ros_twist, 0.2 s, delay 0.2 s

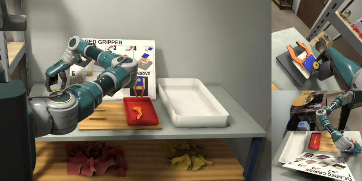R 563 -278 83, 1 -1 -100, 15 99 0, 16, tips 16 25 124, 15 69 125, 7 44 65, -10 41 58, -22 41 52. Base. Camera -683 12 656, 80 -44 -41, -46 -89 7

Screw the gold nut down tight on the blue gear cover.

twist: {linear: {x: 0.000, y: 0.001, z: 0.003}, angular: {x: -0.03, y: -0.02, z: 1.98}}
gripper: {position: 0.017}
thumb: {thumb_x: -0.001, thumb_y: -0.004, thumb_z: 0.005}
index: {index_x: 0.000, index_y: 0.000, index_z: 0.000}
middle: {middle_x: -0.005, middle_y: -0.001, middle_z: 0.017}
ring: {ring_x: 0.000, ring_y: 0.000, ring_z: 0.000}
little: {little_x: 0.000, little_y: 0.000, little_z: 0.000}
cmd_vel: {linear: {x: 0.000, y: 0.000}, angular: {z: 0.00}}
